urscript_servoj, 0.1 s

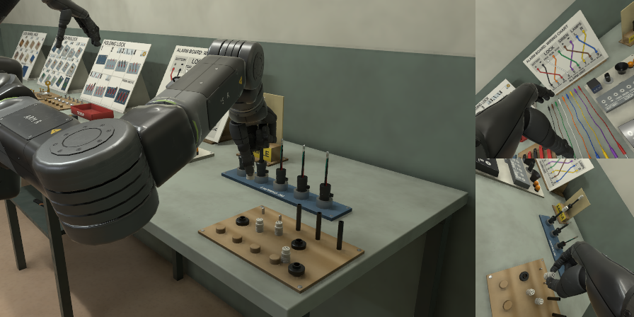R joints 126 95 -101 119 98 -67 -17, 414 -388 926, 9 -11 -99, 77 64 0, 2, tips 16 36 124, 16 60 125, 7 45 62, -10 42 56, -22 42 51. L joints 114 71 -57 108 87 -104 35, 438 361 1104, 0 0 -100, -100 0 0, 96, tips 15 12 123, 21 -106 124, 4 -106 125, -13 -107 122, -28 -104 102. Torso joints 180. Base. Camera -113 -926 1197, 64 70 -32, 74 -68 0
servoj([2.2055, 1.6542, -1.7666, 2.0766, 1.7157, -1.1692, -0.3005]) # right
rq_move(250) # right
set_thumb([0.016, 0.036, 0.124]) # right
set_index([0.016, 0.060, 0.125]) # right
set_middle([0.007, 0.045, 0.062]) # right
set_ring([-0.010, 0.042, 0.056]) # right
set_little([-0.022, 0.042, 0.051]) # right
servoj([1.9956, 1.2412, -0.9947, 1.8911, 1.5165, -1.8066, 0.6072]) # left
rq_move(0) # left
set_thumb([0.015, 0.012, 0.123]) # left
set_index([0.021, -0.106, 0.124]) # left
set_middle([0.004, -0.106, 0.125]) # left
set_ring([-0.013, -0.107, 0.122]) # left
set_little([-0.028, -0.104, 0.102]) # left
set_torso([0.180])
set_base([0.000, 0.000, 0.0000])

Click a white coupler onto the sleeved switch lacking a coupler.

servoj([2.1895, 1.5027, -1.7478, 2.0564, 1.6170, -1.1495, -0.0510]) # right
rq_move(255) # right
set_thumb([0.017, 0.045, 0.121]) # right
set_index([0.017, 0.051, 0.122]) # right
set_ring([-0.010, 0.042, 0.057]) # right
set_little([-0.021, 0.042, 0.051]) # right
set_base([0.000, 0.000, 0.0002])
